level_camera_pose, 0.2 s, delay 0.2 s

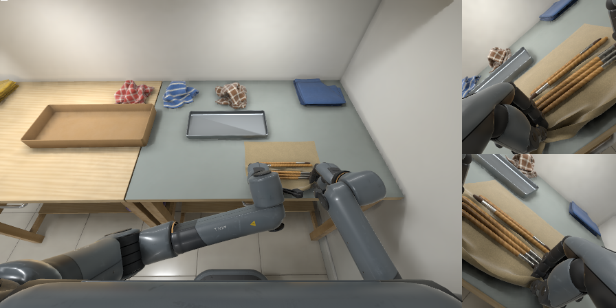R 291 613 309, 0 100 1, 0 -1 100, 0, tips 18 44 121, 24 57 125, 6 52 123, -14 43 57. L 98 613 309, 0 100 0, 0 0 -100, 0, tips 17 -44 121, 24 -55 125, 6 -51 123, -14 -43 57. Base. Head 0 54. Camera 629, 0 81 58, 100 0 0
R573653327500600501500499600000t500500500i500500500m500500500r500500500 L525653327500600500500500400000t500500500i500500500m500500500r500500500 B500500500 E500500

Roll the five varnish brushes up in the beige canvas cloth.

R573654326500600500500500600000t499495501i500499499m500504501r500499508 L525654327500600500500500400000t500504501i500500499m500495501r500501508
